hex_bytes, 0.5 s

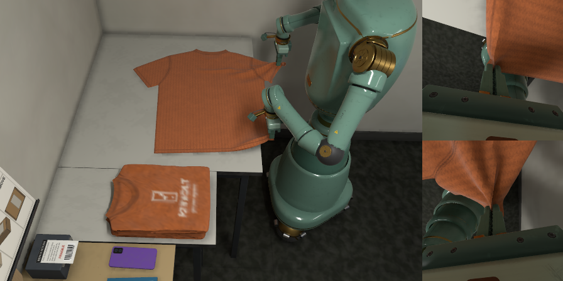R 346 1199 1542, 0 100 0, -4 0 100, 3. L 267 1197 1073, 10 99 0, -4 0 100, 3. Base. Camera 1255, 1 76 65, 100 -2 0

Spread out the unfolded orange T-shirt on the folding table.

87E8037777F18377E3FFF8388017D87F37A57E6FDB800800800
